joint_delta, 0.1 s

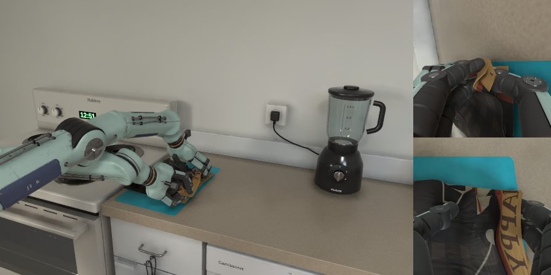R joints 5 69 -9 32 -31 49 82, 947 -369 29, 56 -12 -82, -14 -99 5, 76, tips 0 -48 177, 15 51 178, -15 51 178. L joints -38 97 44 26 88 -55 -94, 759 -421 37, 76 -27 -58, -59 7 -80, 0, tips 0 10 176, 15 -4 177, -15 -6 178. Torso joints 486. Camera -139 -862 569, 88 35 -32, 38 -93 1

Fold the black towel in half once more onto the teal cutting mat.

R505505505495504501495526t500488500i500518499m500518500 L500501502498502501495500t500477487i500515492m500520490
